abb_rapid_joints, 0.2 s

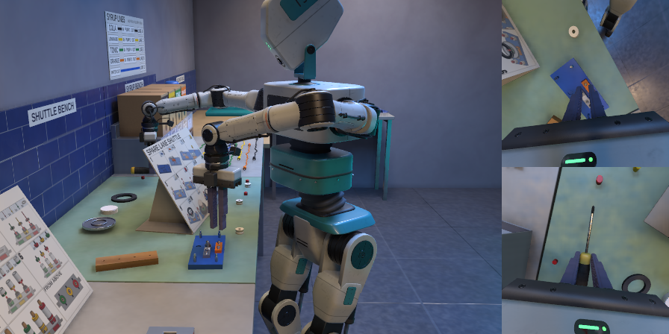R joints 110 88 -118 71 -86 82 5, 357 -658 62, 1 1 -100, 38 92 1, 26. L joints 104 28 -111 101 -80 73 101, 446 105 81, 0 -1 -100, -53 85 -1, 17. Torso joints 386. Base. Camera 1031 1238 565, -51 -83 -24, -85 52 -1
T_ROB_R: MoveAbsJ [109.8,88.5,-118.1,71.4,-86.4,82.0,4.9], vmax, fine, tool0;
T_ROB_R: g_MoveTo 26.4;
T_ROB_L: MoveAbsJ [103.7,28.3,-110.9,101.0,-80.1,73.5,100.8], vmax, fine, tool0;
T_ROB_L: g_MoveTo 16.8;
Set_torso [385.8];
Set_base [0.0,0.0,0.0];

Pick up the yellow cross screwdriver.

T_ROB_R: MoveAbsJ [113.2,88.0,-112.6,69.8,-86.6,91.3,-0.8], vmax, fine, tool0;
T_ROB_R: g_MoveTo 0.2;
T_ROB_L: MoveAbsJ [104.6,30.7,-107.5,101.2,-77.3,75.7,84.8], vmax, fine, tool0;
T_ROB_L: g_MoveTo 55.8;
